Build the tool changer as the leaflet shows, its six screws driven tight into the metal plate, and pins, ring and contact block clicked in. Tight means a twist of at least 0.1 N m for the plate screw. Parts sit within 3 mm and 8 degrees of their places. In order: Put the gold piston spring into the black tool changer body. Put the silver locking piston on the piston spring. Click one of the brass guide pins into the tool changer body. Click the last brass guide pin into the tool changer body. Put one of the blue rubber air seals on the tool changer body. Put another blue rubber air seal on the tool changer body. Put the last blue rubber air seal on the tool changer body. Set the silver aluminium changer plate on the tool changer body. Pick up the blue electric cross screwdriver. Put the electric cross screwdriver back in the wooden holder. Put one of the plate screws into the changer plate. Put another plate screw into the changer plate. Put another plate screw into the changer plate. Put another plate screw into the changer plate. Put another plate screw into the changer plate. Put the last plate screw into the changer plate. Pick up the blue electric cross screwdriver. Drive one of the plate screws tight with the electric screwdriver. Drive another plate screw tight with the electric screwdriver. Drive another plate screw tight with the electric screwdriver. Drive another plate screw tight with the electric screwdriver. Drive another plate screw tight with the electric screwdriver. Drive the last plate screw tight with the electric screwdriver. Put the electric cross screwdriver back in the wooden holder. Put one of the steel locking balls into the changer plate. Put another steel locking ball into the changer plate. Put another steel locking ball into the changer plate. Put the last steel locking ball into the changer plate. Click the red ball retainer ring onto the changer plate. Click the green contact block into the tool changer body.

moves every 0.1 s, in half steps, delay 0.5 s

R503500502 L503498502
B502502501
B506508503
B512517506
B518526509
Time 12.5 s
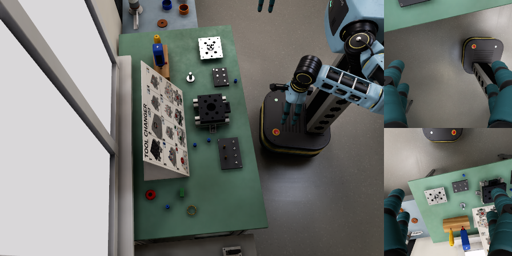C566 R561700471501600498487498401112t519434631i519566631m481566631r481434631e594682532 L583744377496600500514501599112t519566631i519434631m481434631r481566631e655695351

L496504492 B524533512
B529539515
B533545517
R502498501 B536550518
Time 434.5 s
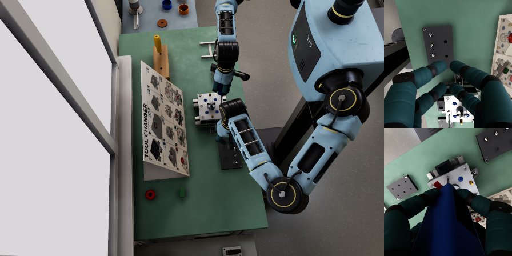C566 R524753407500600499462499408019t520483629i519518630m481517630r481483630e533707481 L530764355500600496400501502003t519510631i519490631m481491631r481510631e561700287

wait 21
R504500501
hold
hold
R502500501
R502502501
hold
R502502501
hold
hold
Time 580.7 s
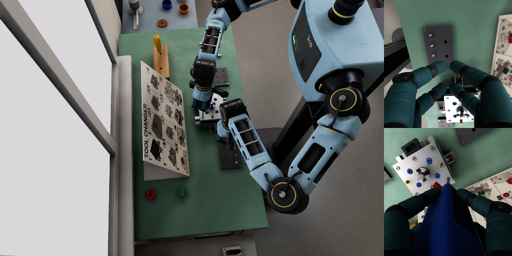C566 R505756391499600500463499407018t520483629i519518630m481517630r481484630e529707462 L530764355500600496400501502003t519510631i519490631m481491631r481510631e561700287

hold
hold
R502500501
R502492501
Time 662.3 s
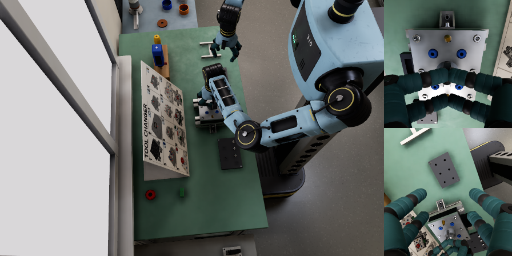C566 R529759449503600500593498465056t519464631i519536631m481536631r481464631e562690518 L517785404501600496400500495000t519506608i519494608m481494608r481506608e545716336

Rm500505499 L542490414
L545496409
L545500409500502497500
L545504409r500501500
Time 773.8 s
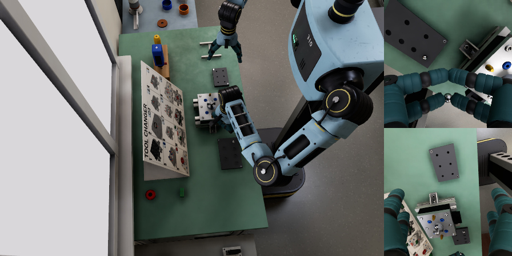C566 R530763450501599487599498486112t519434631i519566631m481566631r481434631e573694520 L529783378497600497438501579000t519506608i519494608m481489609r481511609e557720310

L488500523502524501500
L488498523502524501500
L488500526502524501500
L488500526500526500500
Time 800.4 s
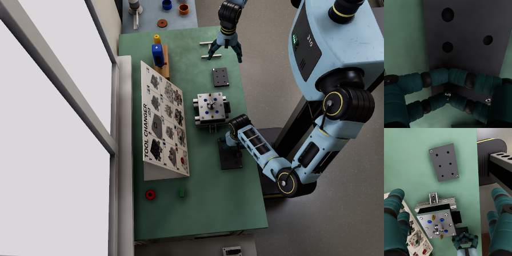C566 R530763450501599487599498486112t519434631i519566631m481566631r481434631e573694520 L542810364501600496400501494000t519505607i519495607m481491609r481509609e576727304

L505498494
L505498494
L504498491
L503498490
L503500490
L503500490
L502500491
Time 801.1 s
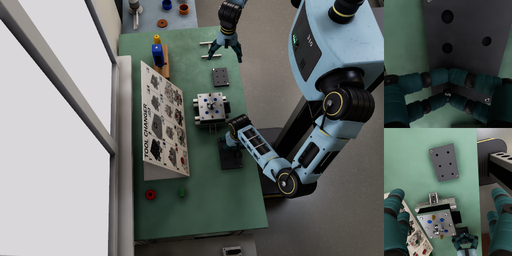C566 R530763450501599487599498486112t519434631i519566631m481566631r481434631e573694520 L542810364501600496400501494000t519505607i519495607m481491609r481509609e576727303

L500500493
L500500493
L502502494
hold
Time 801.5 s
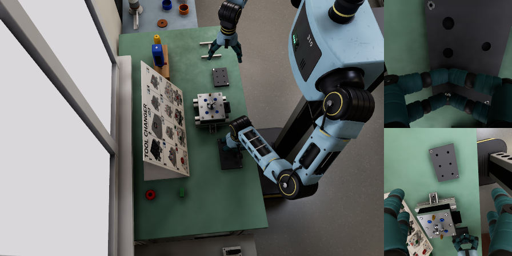C566 R530763450501599487599498486112t519434631i519566631m481566631r481434631e573694520 L542810362501600496400501494000t519505607i519495607m481491609r481509609e577726302

L502502497
hold
hold
L501500498
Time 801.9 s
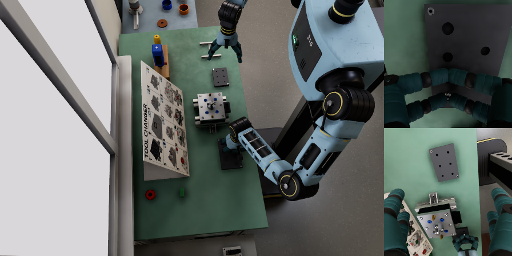C566 R530763450501599487599498486112t519434631i519566631m481566631r481434631e573694520 L542810361501600496400501494000t519505607i519495607m481491609r481509609e577726301

hold
hold
hold
L503500500
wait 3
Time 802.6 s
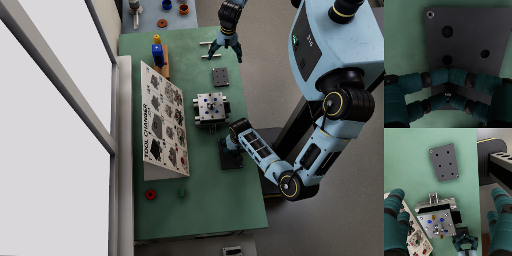C566 R530763450501599487599498486112t519434631i519566631m481566631r481434631e573694520 L542810360501600496400501494000t519505607i519495607m481491609r481509609e577726301

hold
hold
L502500501
hold
hold
L501500498
hold
hold
hold
L503500500
hold
L502500501
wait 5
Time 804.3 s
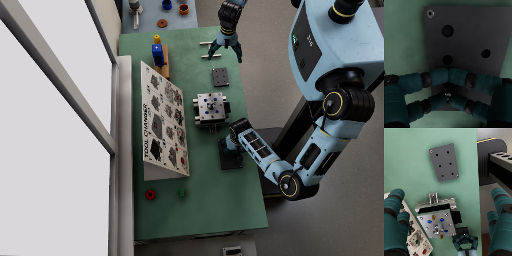C566 R530763450501599487599498486112t519434631i519566631m481566631r481434631e573694520 L542811361501600496400501494000t519505607i519495607m481491609r481509609e577726302

L502500497
hold
hold
L503502500
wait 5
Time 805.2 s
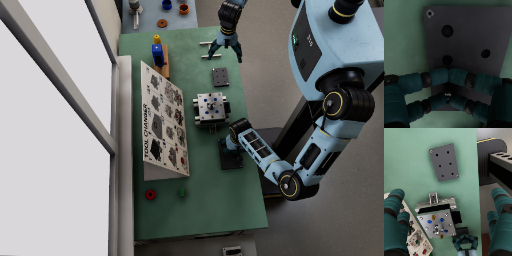C566 R530763450501599487599498486112t519434631i519566631m481566631r481434631e573694520 L542811360501600496400501494000t519505607i519495607m481491609r481509609e577726302

hold
L503500500
hold
hold
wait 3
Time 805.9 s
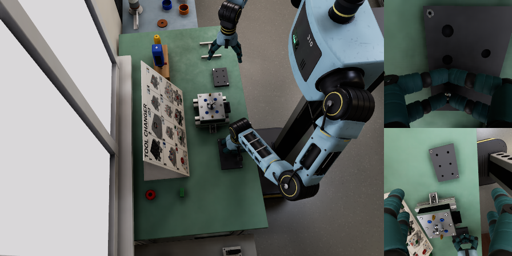C566 R530763450501599487599498486112t519434631i519566631m481566631r481434631e573694520 L542811361501600496400500494000t519505607i519495607m481491609r481509609e577726302

Lt500496497i500507494m500511492r500490492
L504500498t500501499i500501498m500505496r500496496
L504502498t500507501i500493501m500497499r500503499
Lt500509502i500491502m500494500r500506500
Lm500493501r500506501
L501500498t500504501i500495501r500506501
Lm500498500r500502501
hold
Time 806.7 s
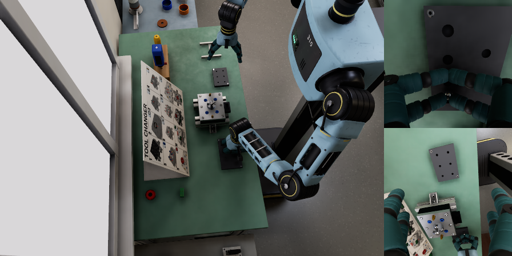C566 R530763450501599487599498486112t519434631i519566631m481566631r481434631e573694520 L542811360501600496400501494000t519507607i519494607m481491609r481509609e577726302

Lr500499500
L501502498
hold
hold
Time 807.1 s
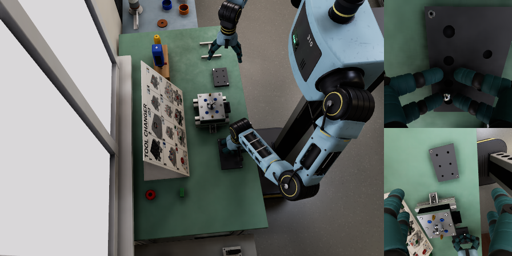C566 R530763450501599487599498486112t519434631i519566631m481566631r481434631e573694520 L543811360501600496400501494012t519515609i519486609m481485609r481515609e577726302

L501502498
hold
hold
hold
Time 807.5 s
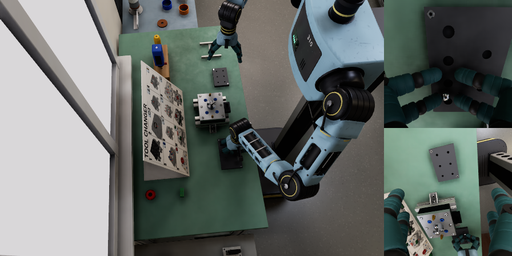C566 R530763450501599487599498486112t519434631i519566631m481566631r481434631e573694520 L542811360501600496400501494013t519515609i519485609m481485609r481515609e577726302

hold
L503500500
hold
hold
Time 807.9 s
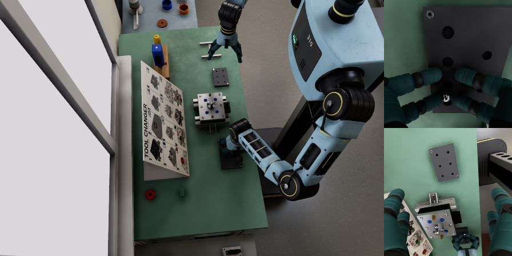C566 R530763450501599487599498486112t519434631i519566631m481566631r481434631e573694520 L542811360501600496400501494013t519515609i519485609m481485609r481515609e577726302

L503500500
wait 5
L503500500
hold
hold
Lt500495500i500505500m500505500r500495500
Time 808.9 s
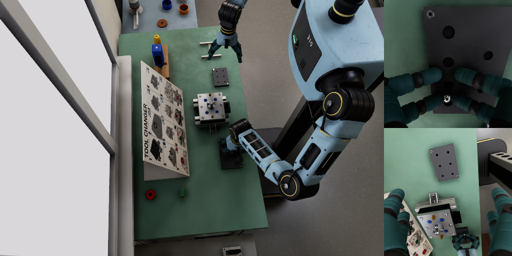C566 R530763450501599487599498486112t519434631i519566631m481566631r481434631e573694520 L543812360501600496400501494013t519515609i519485609m481485609r481515609e577726302

hold
Lt500495500i500505500r500495500
L501500498t500495500i500505500m500499500r500500499
Lt500495500i500505500m500499500r500501500
Lt500495500i500505500
Lt500500499i500501499m500503499r500497499
Lt500500498i500502497m500505497r500494497
hold
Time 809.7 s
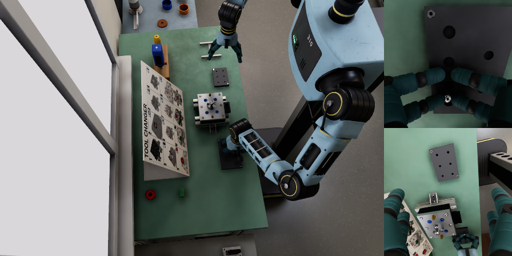C566 R530763450501599487599498486112t519434631i519566631m481566631r481434631e573694520 L543812360501600496400501494003t519510609i519490609m481488609r481512610e577726302

Lt500497498i500504497m500506497r500494497
Li500503498
Lt500498499
hold
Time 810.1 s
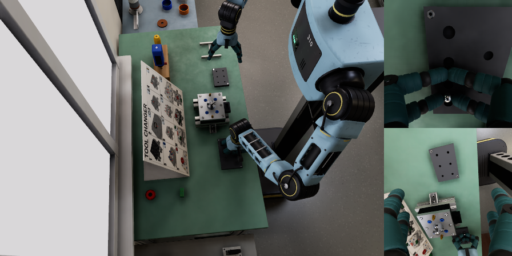C566 R530763450501599487599498486112t519434631i519566631m481566631r481434631e573694520 L543812360501600496400501494000t519507609i519493609m481487609r481512609e577726302

hold
hold
hold
L503496500
L503494500
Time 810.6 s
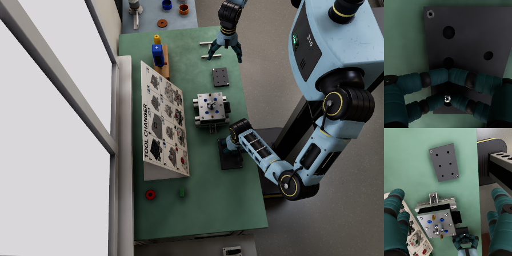C566 R530763450501599487599498486112t519434631i519566631m481566631r481434631e573694520 L543812360501600496400501494000t519506608i519494608m481488609r481511609e577726302

L502492501
L500492500
L501494498
L501494498
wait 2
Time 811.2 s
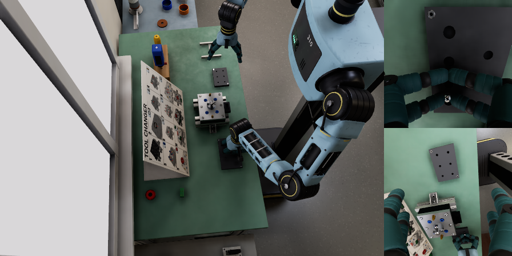C566 R530763450501599487599498486112t519434631i519566631m481566631r481434631e573694520 L543811360501600496400501494000t519506608i519494608m481488609r481511609e577726302

hold
L501496498
L501492498
L501484498
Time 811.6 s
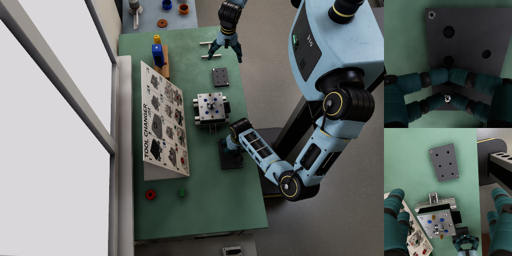C566 R530763450501599487599498486112t519434631i519566631m481566631r481434631e573694520 L543810360501600496400501494000t519506608i519494608m481488609r481511609e577726301

L503476500
L502470501
L502468501
L500468503
L499468504
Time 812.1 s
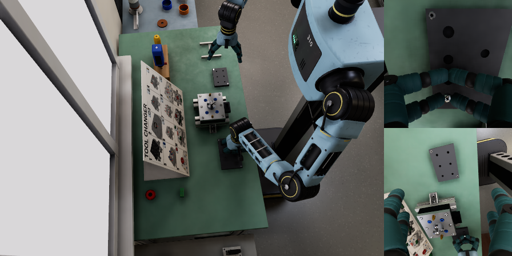C566 R530763450501599487599498486112t519434631i519566631m481566631r481434631e573694520 L542809360501600496400501494000t519506608i519494608m481488609r481511609e577725301

L498468506500494500500
L500468507500488500500
L498470506500482500500
L496472509500478500500
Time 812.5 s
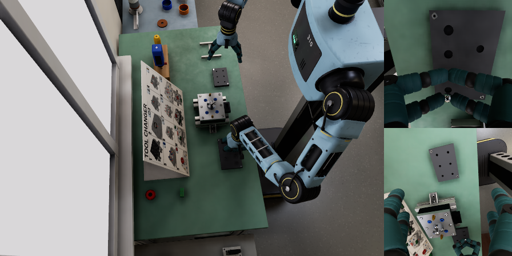C566 R530763450501599487599498486112t519434631i519566631m481566631r481434631e573694520 L543804360501600496400500494000t519506608i519494608m481488609r481511609e577724299

L494474511500474500500
L493476512500474500500
L492476514500474500500
L492476514500474500500
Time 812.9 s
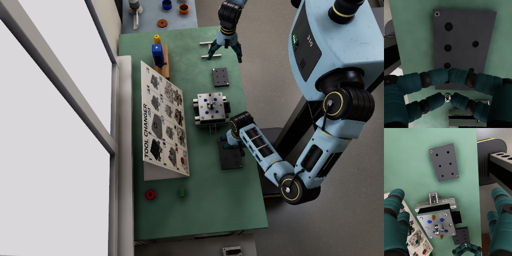C566 R530763450501599487599498486112t519434631i519566631m481566631r481434631e573694520 L542798362501600496401500488000t519506608i519494608m481488609r481511609e577724298

L492478514500474500500
L491478516500474500500
L492480517500474500500
L490480520500474500500
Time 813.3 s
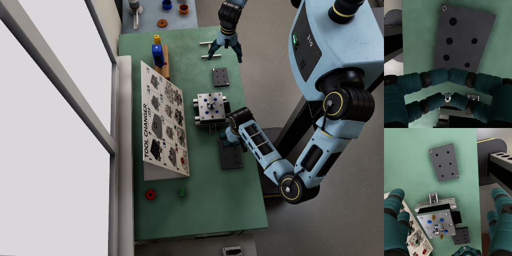C566 R530763450501599487599498486112t519434631i519566631m481566631r481434631e573694520 L540793365502600496404500471000t519506608i519494608m481488609r481511609e576725300

L490482520502474501500
L491484518500474500500
L491484518500474500500
L490486520500474500500
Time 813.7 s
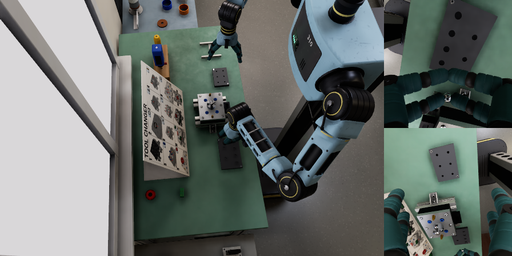C566 R530763450501599487599498486112t519434631i519566631m481566631r481434631e573694520 L539790367502600496409501458000t519506608i519494608m481488609r481511609e575726302

L489488522500476500500
L489488522500476500500
L489488522500474500500
L489490522502474501500e484504518
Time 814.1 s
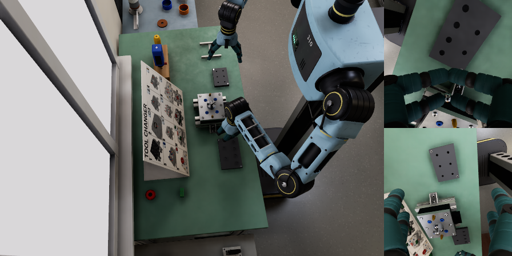C566 R530763450501599487599498486112t519434631i519566631m481566631r481434631e573694520 L537787371503600497417501444000t519506608i519494608m481488609r481511609e574728306

L489490522500474503500e476498515
L489490522499474502500
L488490523500474500500e474494518
L486492522500474500500e472492517
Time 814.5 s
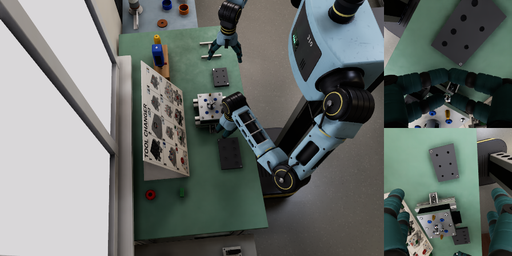C566 R530763450501599487599498486112t519434631i519566631m481566631r481434631e573694520 L534785376504600498428501431000t519506608i519494608m481488609r481511609e573730310

L486494522502474501500
L486496522502474501500
L486496522502474501500e479498522
L485498524500474500500e473492520
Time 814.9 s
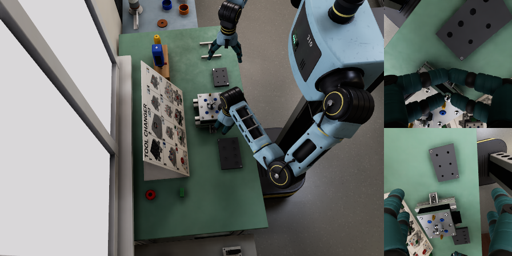C566 R530763450501599487599498486112t519434631i519566631m481566631r481434631e573694520 L532783380503600498438500421000t519506608i519494608m481488609r481511609e569730313

L485498524500476500500
L486500522500476500500
L486500522502474501500
L488500523502474501500
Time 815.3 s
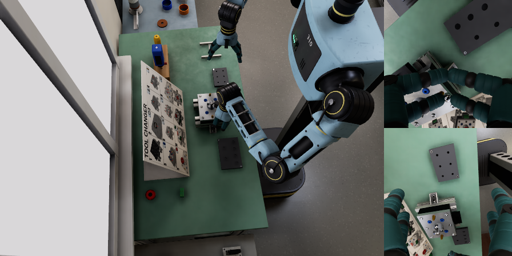C566 R530763450501599487599498486112t519434631i519566631m481566631r481434631e573694520 L529783384503600499451500413000t519506608i519494608m481488609r481511609e566729317

L489498524502474501500
L489498524500474500500
L489498524500474500500
L488500523500474500500
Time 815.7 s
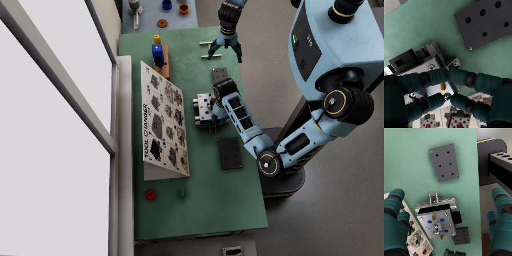C566 R529763450501599487599498486112t519434631i519566631m481566631r481434631e573694520 L526783389504600499465500406000t519506608i519494608m481488609r481511609e563729321

L486500522502474501500
L488500523502474501500
L488500526502474501500
L488502526499476502500
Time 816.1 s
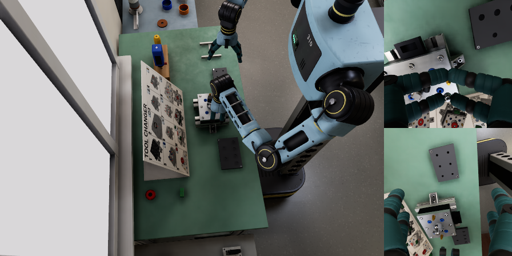C566 R530763450501599487599498486112t519434631i519566631m481566631r481434631e573694520 L523783394504600500481500402000t519506608i519494608m481488609r481511609e562730327

L490502527499482502500
L490504527
L491504526502494501500
L492506524502498501500
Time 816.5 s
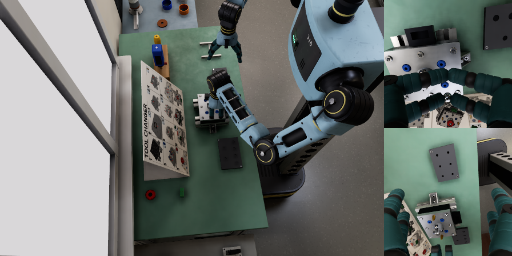C566 R530763450501599487599498486112t519434631i519566631m481566631r481434631e573694520 L520783398504600501497501400000t519506608i519494608m481488609r481511609e561730332

L494506518
L496504515
L500502510
L500502507
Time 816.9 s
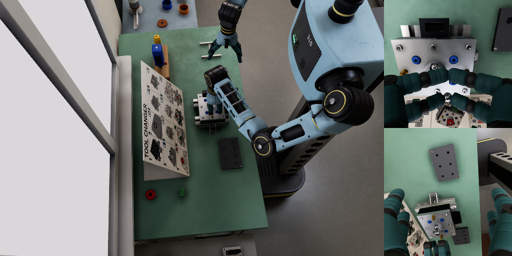C566 R530763450501599487599498486112t519434631i519566631m481566631r481434631e573694520 L518784403504600500505500400000t519506608i519494608m481488609r481511609e560730338

hold
hold
hold
hold
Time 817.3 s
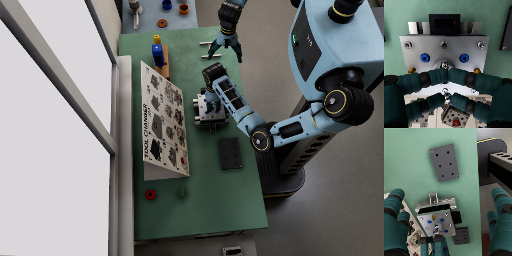C566 R530763450501599487599498486112t519434631i519566631m481566631r481434631e573694520 L517785407504600501505500400000t519506608i519494608m481488609r481511609e559729341

L504500498
L503502500
L503506500
L503508500
L503510500
L504510498
L506512499
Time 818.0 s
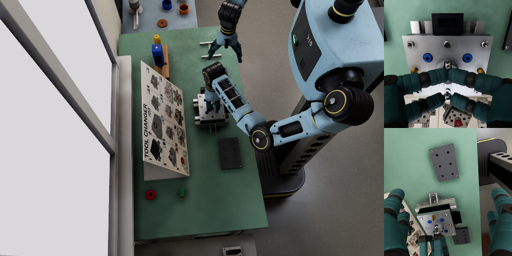C566 R530763450501599487599498486112t519434631i519566631m481566631r481434631e573694520 L516785407504600501505501400000t519506608i519494608m481488609r481511609e559729341

L506512499
L503510500
L503506500
L501504498
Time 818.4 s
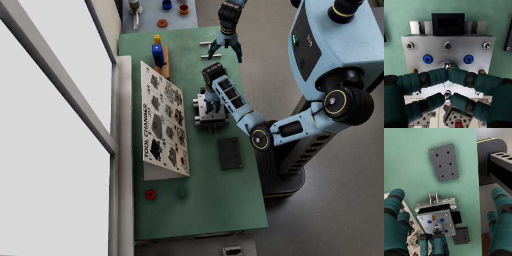C566 R530763450501599487599498486112t519434631i519566631m481566631r481434631e573694520 L516787407504600501505501400000t519506608i519494608m481488609r481511609e559729342

L502502497
hold
hold
hold
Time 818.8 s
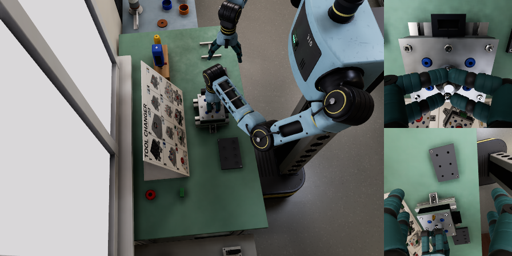C566 R530763450501599487599498486112t519434631i519566631m481566631r481434631e573694520 L517789408504600501505501400000t519506608i519494608m481488609r481511609e559729342

hold
hold
Lt500501500i500500499m500503498r500497498
Lt500505500i500496500m500500499r500501499
